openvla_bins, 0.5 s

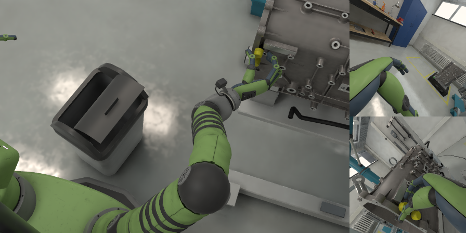R 234 -170 1558, 21 -81 55, 98 20 -8, 43, tips 15 12 146, 23 70 144, 6 71 144. L -562 -294 1780, 61 -41 67, 72 64 -27, 118, tips 15 27 141, 23 -110 144, 6 -110 144. Camera 2358, 0 -36 -93

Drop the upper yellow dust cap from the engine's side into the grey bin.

128 127 128 128 128 128 64 128 131 128 128 119 128 128 119 128 128 128 128 128 128 128 255 128 128 128 128 128 128 128 128 128
